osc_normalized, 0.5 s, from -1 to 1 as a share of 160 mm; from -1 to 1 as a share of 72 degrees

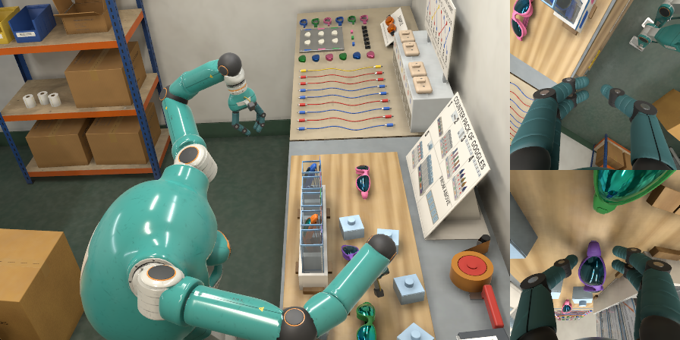R 551 -11 43, -15 38 -91, -95 -31 2, 50, tips 0 -34 146, 12 33 146, -12 33 147. L 228 422 268, 18 0 -98, -85 -50 -16, 16, tips 0 17 145, 12 -16 146, -12 -16 147. Base. Camera 470 -1032 1220, -14 79 -60, 99 9 -11

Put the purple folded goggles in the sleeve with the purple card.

[-0.009, 0.033, -0.076, 0.000, 0.000, 0.000, 0.30, 0.000, 0.029, -0.002, 0.000, -0.021, 0.002, 0.000, -0.028, -0.002, 0.000, 0.000, 0.000, 0.000, 0.000, 0.000, 0.75, 0.000, 0.000, 0.000, 0.000, 0.000, 0.000, 0.000, 0.000, 0.000, 0.000, 0.000, 0.000]
